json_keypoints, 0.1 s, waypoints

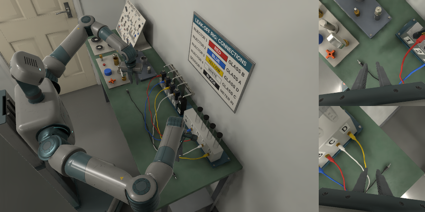R 591 -371 85, 7 -10 -99, -81 -59 0, 29. L 573 231 105, 8 11 -99, 82 -57 0, 29. Base. Camera 276 -831 1129, 27 59 -76, 91 -42 -1
{"right": {"points": [582.2, -358.6, 204.1, 610.7, -356.2, 85.0, 571.2, -385.3, 85.1]}, "left": {"points": [563.5, 218.0, 224.2, 592.6, 217.0, 105.2, 552.4, 245.0, 105.3]}, "base": [0.0, 0.0, 0.000]}

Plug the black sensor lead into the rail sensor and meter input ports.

{"right": {"points": [551.2, -379.2, 189.6, 579.3, -385.8, 70.5, 533.5, -403.2, 70.8]}, "left": {"points": [531.5, 225.1, 195.9, 559.9, 232.1, 77.0, 513.7, 248.3, 77.0]}, "base": [1.1, -0.1, 0.000]}
